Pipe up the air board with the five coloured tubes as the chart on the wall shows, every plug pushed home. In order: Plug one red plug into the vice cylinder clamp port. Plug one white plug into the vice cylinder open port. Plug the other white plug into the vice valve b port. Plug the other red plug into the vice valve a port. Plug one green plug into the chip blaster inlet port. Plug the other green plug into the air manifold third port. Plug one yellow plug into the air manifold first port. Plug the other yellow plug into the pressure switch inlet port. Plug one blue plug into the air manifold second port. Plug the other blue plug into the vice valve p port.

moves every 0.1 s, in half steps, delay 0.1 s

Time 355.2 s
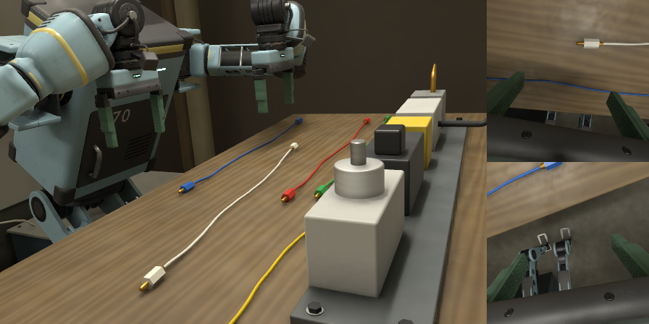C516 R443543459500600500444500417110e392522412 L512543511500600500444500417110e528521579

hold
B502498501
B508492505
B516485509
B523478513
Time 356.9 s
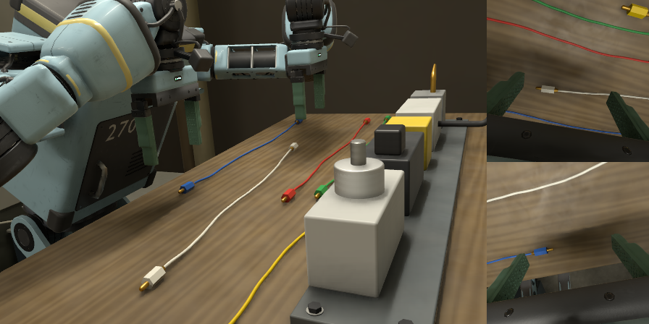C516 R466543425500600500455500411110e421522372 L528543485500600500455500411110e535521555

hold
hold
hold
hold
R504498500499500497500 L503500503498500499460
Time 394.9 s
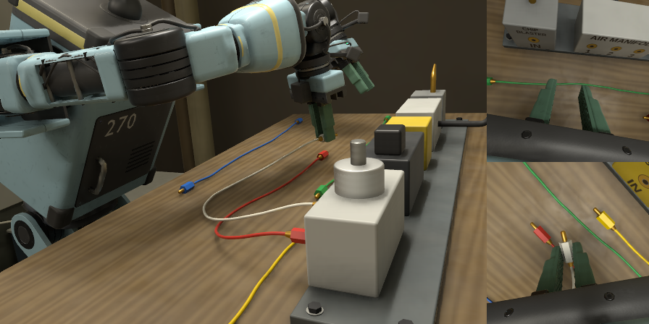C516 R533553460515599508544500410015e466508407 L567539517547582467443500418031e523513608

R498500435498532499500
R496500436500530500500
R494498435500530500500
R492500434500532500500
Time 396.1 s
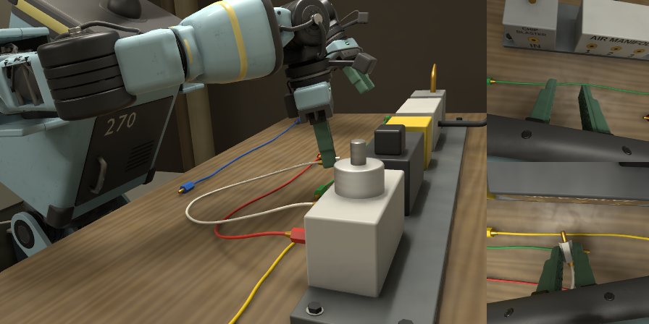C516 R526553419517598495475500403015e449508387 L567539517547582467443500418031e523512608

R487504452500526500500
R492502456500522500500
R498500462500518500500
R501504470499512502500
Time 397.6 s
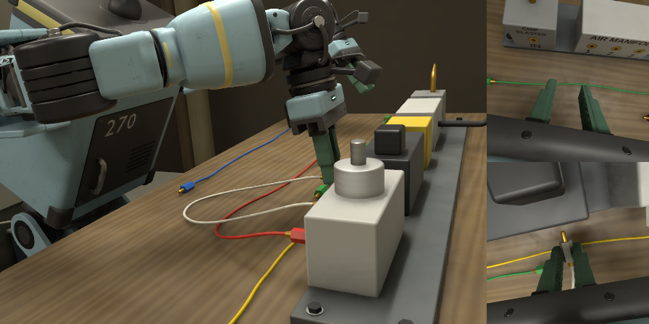C516 R526554406515599492455499411015e446508384 L567539517547582467443500418031e523513608

R508500497
R508500497
R508500497
R506500496
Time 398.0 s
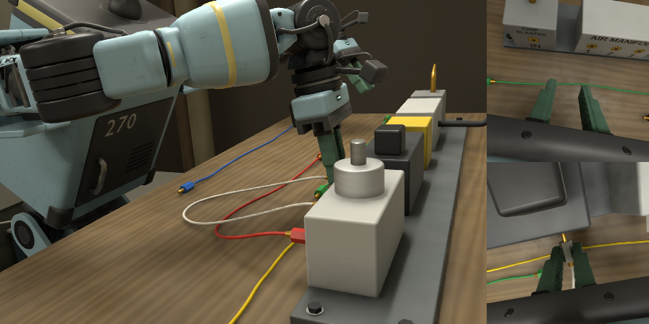C516 R527554405515599492455499411015e447508385 L567539517547582467443500418031e523513608

R506500496
R506500496
R509500495
R510500496
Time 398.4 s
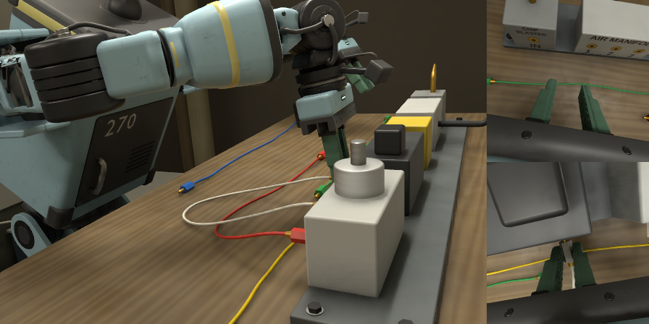C516 R529554405514599492455499410015e448508386 L567539517547582467443500418031e523513608

R510500496
R510500496499500497500
R511500494
R513500494
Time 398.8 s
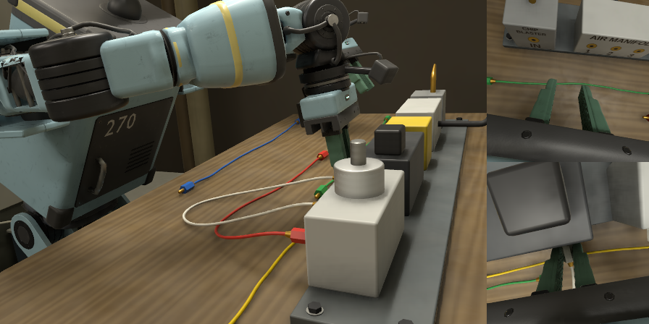C516 R530554404514599492455499411015e448508387 L567539517547582467443500418031e523513608

R513500494
hold
R504500500
R502500501
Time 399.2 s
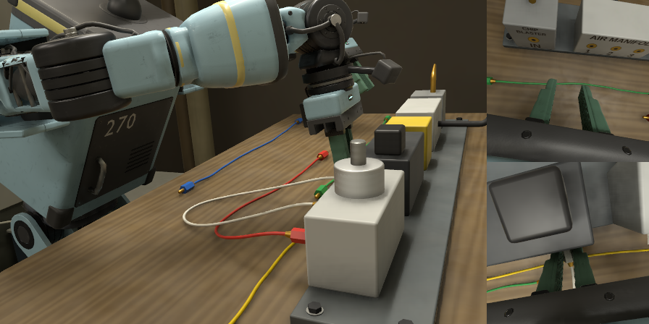C516 R531554404514599492455499411015e449508387 L567539517547582467443500418031e523513608

R499500502
R497500503
hold
hold
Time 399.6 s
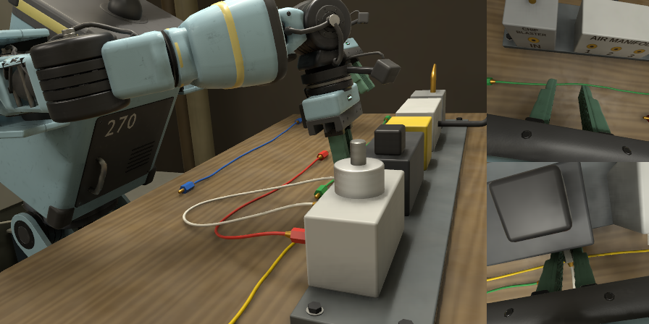C516 R531554404515598492455499411015e448508387 L567539517547582467443500418031e523513608

R499500504502500501518
hold
hold
hold
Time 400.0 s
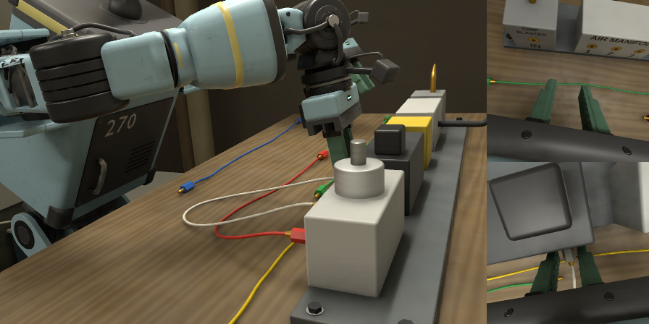C516 R530554404515598492455500411032e448508387 L567539517547582467443500418031e523513608

hold
hold
R498494499 L501500503500498500504
R497488501 L503500503500496500500
R497480503 L504500506502492501500
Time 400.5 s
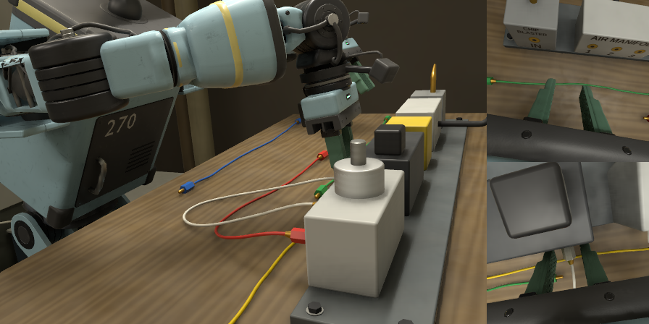C516 R530553404515599492455500411033e448507386 L567539517547582468444500417035e523513608

R493474506500498500500 L506502511503488503497
R488466513500492500500 L510502517502482505500
R485466522500488500500e493476497 L512500518502478505500
R489476532500482500500 L515500521504476506500e506500490
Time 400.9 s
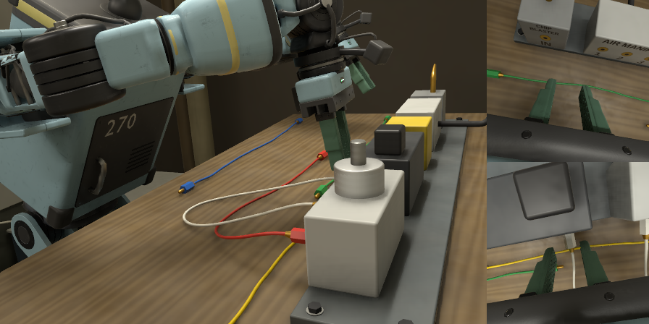C516 R528547407516599493460500408033e447504386 L569539520548584475455500411032e523512606

R497490540500476500500 L516504524503472508500
R499502545499472502500 L517508526503470508500
R505494547500472500500 L520500525503470508500
R504498549500472500500 L516504526503470510500
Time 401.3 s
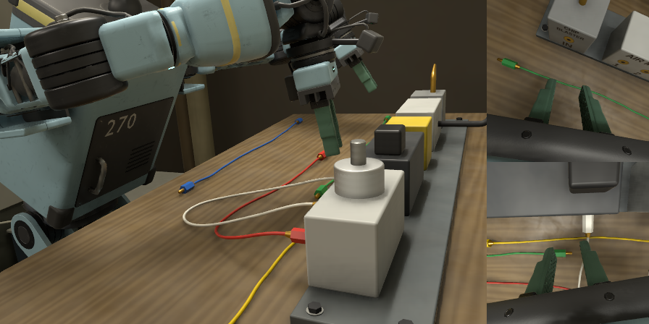C516 R527545416517599496478500402033e449504387 L573540526547587488475500403032e525512604

R506498550500472500500 L516504526503468510500
R504498549500472500500e516494515 L516504526501468507500
R505500547500470500500 L516506524501470507500
R504500545500470500500 L514506523501470509500
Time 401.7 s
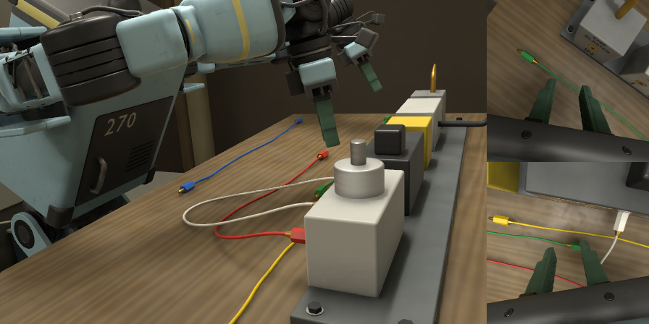C516 R528544426517598499497499400033e451503390 L576540531544590498495500400032e526512602

R503502546502472501500 L514506523501468509500
R505498547500472500500 L514502523499468508500
R507498548500472500500 L513504520499470508500
R507498548500472500500 L511506520499470508500
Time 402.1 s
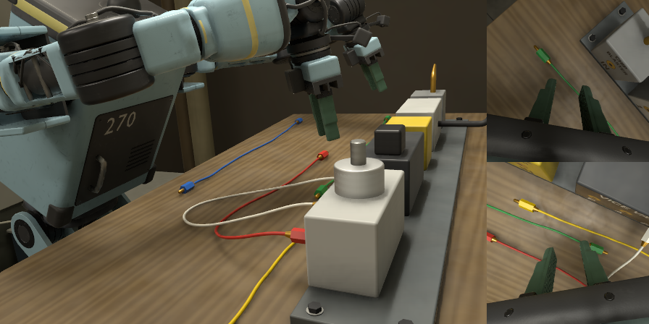C516 R529544437517599503521499402033e456504394 L579542536536593508521500402032e527512599

R505500547500472500500 L511508520497468507500
R503502546500472500500e518496520 L511508520498468506500
R503504546500472500500 L512508518498468506500e505498493
R504506549500472500500e519502523 L512510518497470507500
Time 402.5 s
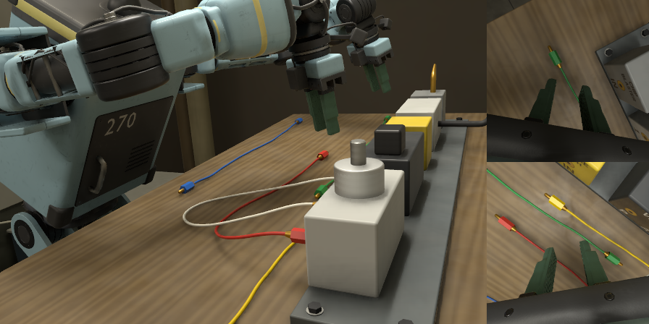C516 R530545446516599506539499408033e459504398 L582544540529595514541500409032e528512597

R504508549500472500500 L511510520495470507500
R504508549500472500500 L510512517496468505500
R503516546502472501500 L510520519498468506500
R504514545502472501500 L510518517496470505500
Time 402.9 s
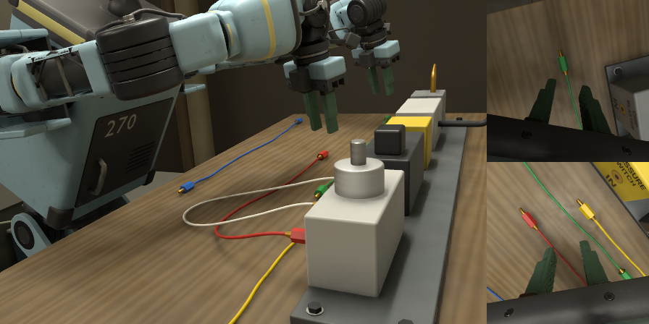C516 R531547458514599510560500420033e464505404 L584547544520596517564500423032e529512596

R503518546500472500500 L511518515494470504500
R504518545500472500500 L510520513494470504500
R502518542500472500500 L510520513496470505500
R502518538501476498500 L509518510497474503500
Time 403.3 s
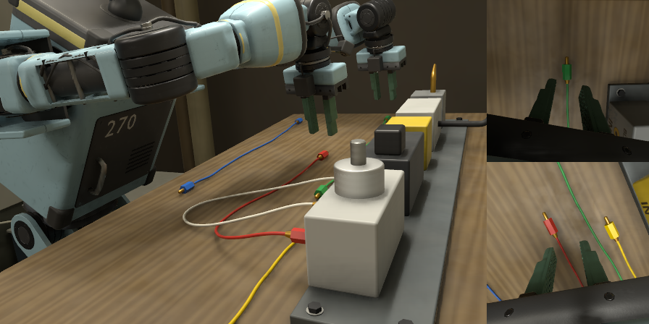C516 R532550466511599512574500432033e467507409 L586550547513598517578500437032e529514595

R503516531501480498500 L507514509497478503500
R502512527500484500500 L504512506497482501500
R502510522500488500500e508498516 L503510503497486501500
R502506516500492500500 L501508503497490501500
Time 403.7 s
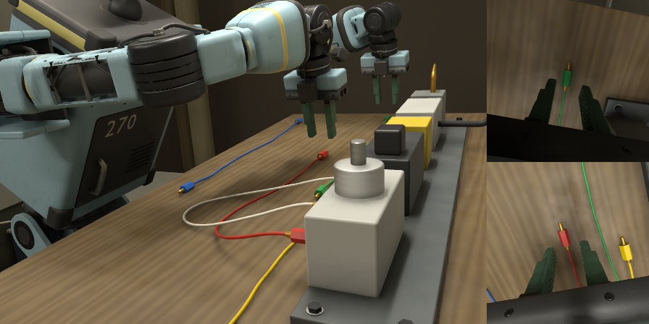C516 R532554473510599514583500445033e470509414 L588554549509598516587500452032e530515594

R501502507500494500500 L501504503498494499500
R500502504
hold
R500500500
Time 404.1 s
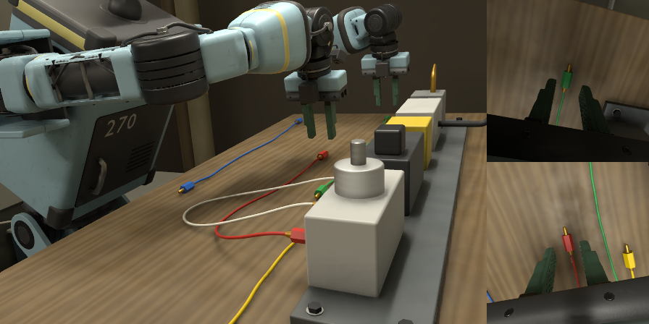C516 R532554475509599514585500447033e471509415 L588554549509598516589500454032e529516594

hold
R500502500500500500496 L500502500500500500496
R500508500 L500508500
R500514500 L498516499
R500522500 L499524502
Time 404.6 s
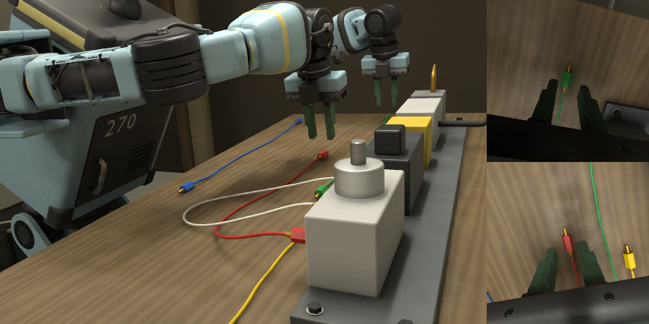C516 R532555475509599514585500447029e471510415 L588555549509598516589500454028e529516594

R500530500 L499528502500498500500
R500532500500498500500 L500530500
R498530499 L500530500
R498526499 L499524502
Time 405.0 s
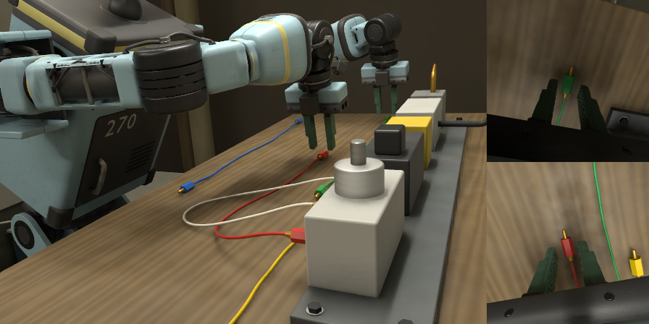C516 R532561475509599514585500448029e470514415 L588561549508598516589500455028e529519595

R497520501 L499518502
R499510502 L500510500
R500504500 L500504500
hold
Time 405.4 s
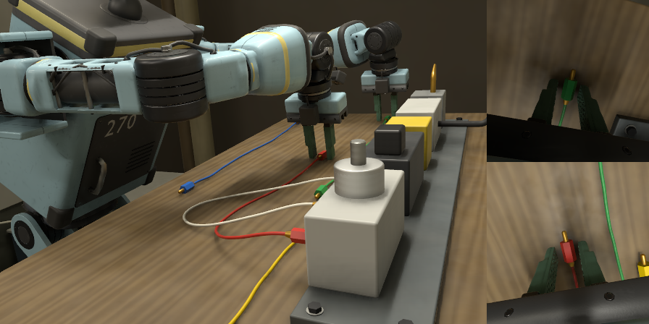C516 R532565475509599514585500448029e470515415 L588565550508598516589500455028e529520595

hold
R500500500500500500472 L500500500499500502472
hold
hold
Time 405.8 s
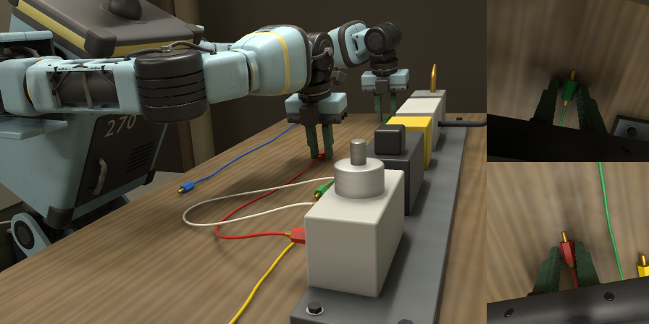C516 R532565475509599514585500448015e470515415 L588565550508598515589500455016e529520595

hold
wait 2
R500496500 L500494500
R501490498500502500500 L500488500500502500500
R503482497500506500500 L501478503500506500500
